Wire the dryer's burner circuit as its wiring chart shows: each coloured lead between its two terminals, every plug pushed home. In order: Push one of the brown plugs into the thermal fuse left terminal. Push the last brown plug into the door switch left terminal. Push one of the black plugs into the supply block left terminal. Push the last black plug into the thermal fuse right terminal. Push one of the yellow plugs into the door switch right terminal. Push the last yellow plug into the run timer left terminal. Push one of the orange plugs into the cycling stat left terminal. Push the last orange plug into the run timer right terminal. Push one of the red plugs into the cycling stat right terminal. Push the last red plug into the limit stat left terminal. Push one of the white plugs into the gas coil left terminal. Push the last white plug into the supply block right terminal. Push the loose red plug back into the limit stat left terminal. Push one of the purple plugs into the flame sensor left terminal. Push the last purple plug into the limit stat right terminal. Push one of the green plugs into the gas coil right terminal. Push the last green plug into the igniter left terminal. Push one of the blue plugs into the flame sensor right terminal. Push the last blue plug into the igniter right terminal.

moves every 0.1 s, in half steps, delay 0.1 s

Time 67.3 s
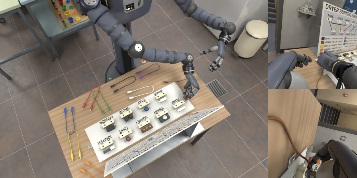C563 R564773374451552430582502443000t515537624i517557626m507545563r490543556l478542551e492718418 L594749420424559473473509596096t515512623i521394624m504394625r487393622l472396602e582743520

hold
hold
R500500500
hold
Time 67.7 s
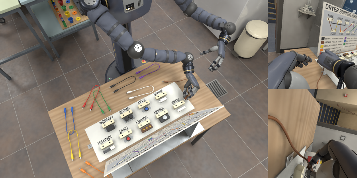C563 R564772373451552430582502443000t515537624i517557626m507545563r489543556l478542551e492718418 L594749420424559473473509596096t515512623i521394624m504394625r487393622l472396602e582743520

hold
hold
R499498498504500494500
R496494497508502489500
